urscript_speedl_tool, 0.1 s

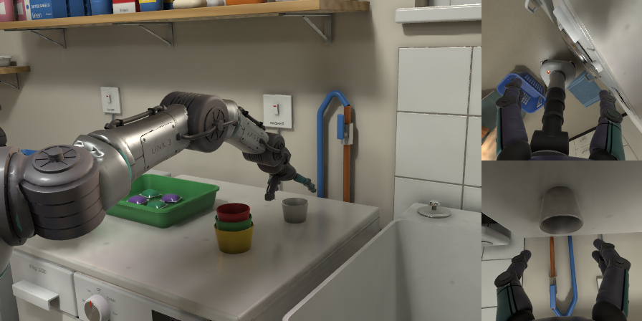R 99 324 1051, 38 65 66, -87 0 50, 71, tips 0 -42 96, 8 41 97, -8 40 97. L -422 230 840, 0 100 0, 99 0 16, 83, tips 0 50 96, 8 -49 97, -8 -49 97. Camera 400, -1 24 97, 100 4 0

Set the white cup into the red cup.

speedl(in_tool([0.001, 0.000, 0.010, 0.00, 0.00, 0.00]), a=5) # right
rq_move(37) # right
set_thumb([0.000, 0.000, 0.000]) # right
set_index([0.000, 0.000, 0.000]) # right
set_middle([0.000, 0.000, 0.000]) # right
speedl(in_tool([0.000, 0.000, 0.000, 0.00, 0.00, 0.00]), a=5) # left
rq_move(0) # left
set_thumb([0.000, 0.000, 0.000]) # left
set_index([0.000, 0.000, 0.000]) # left
set_middle([0.000, 0.000, 0.000]) # left
